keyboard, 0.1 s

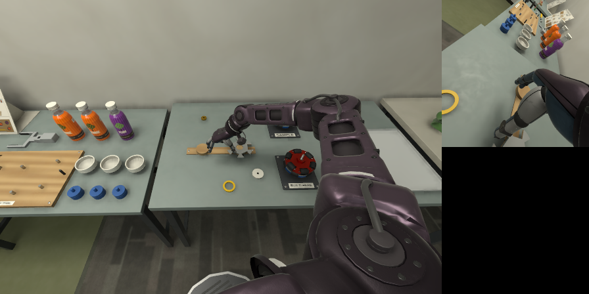R 4 582 468, 11 99 -2, -98 11 18, 81, tips 13 -11 103, 20 89 104, 5 89 105, -9 34 55, -18 32 50. Base. Head -31 50. Camera 689, 0 77 64, 100 0 0

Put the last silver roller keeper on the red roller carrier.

> d7 f3 w7 e4
